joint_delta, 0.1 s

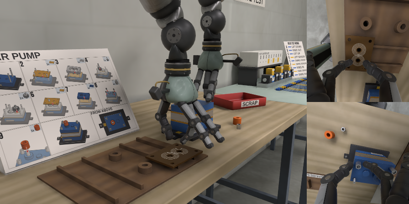R joints 88 15 -118 106 -63 -10 74, 415 -46 112, 0 0 -100, -27 96 0, 23, tips 0 -21 146, 23 103 128, 0 20 146, -23 103 129. L joints 80 47 -123 121 -58 -26 -22, 343 229 66, 0 0 -100, 100 -1 0, 23, tips 0 21 145, 23 -103 129, 0 -20 146, -23 -103 129. Torso joints 927. Base. Camera -32 738 287, 65 -73 -21, -75 -66 -1

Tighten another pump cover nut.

R526485467504531516235499t500500499i500500500m500500500r500500500 L500500500500500500500499t500500500i500500500m500500500r500500500 B500500500
